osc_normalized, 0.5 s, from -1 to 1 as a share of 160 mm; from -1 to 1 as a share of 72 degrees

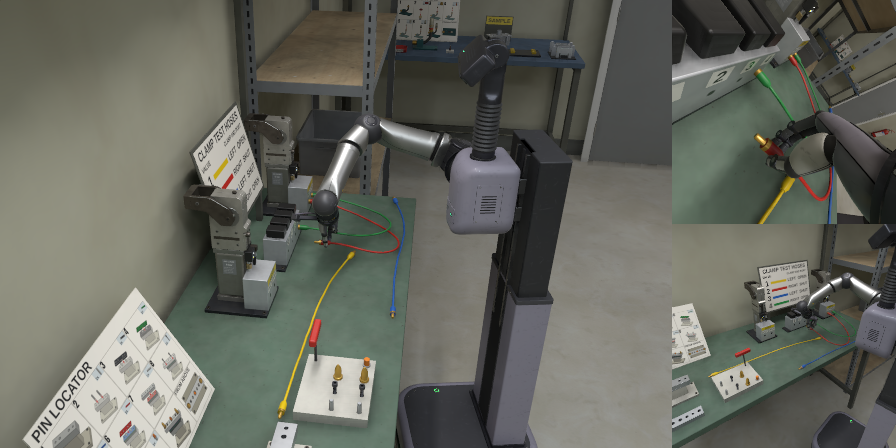R 466 -97 907, 0 0 -100, -22 -98 0, 10, tips 12 26 105, 21 47 105, 6 49 105, -9 36 47. Base. Camera 548 1599 1893, -6 -88 -48, -100 6 1

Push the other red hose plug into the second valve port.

[0.301, -0.060, -0.033, -0.001, -0.005, -0.056, 1.00, 0.000, 0.000, 0.000, 0.000, 0.000, 0.000, 0.000, 0.000, 0.000, 0.000, 0.000, 0.000, 0.000, 0.000, 0.000]
